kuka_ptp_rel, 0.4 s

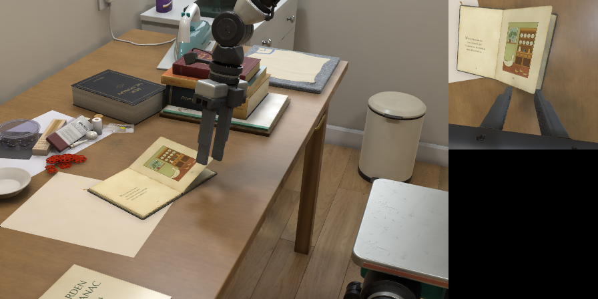R joints -9 56 4 84 16 35 14, 598 179 807, 7 23 -97, -27 -93 -24, 44. Torso joints 212. Camera 192 1246 1445, 29 -83 -48, -94 -35 3

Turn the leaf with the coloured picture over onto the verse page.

PTP_REL {A1 -4.17, A2 0.18, A3 -1.60, A4 -7.67, A5 -0.79, A6 6.69, A7 5.20}
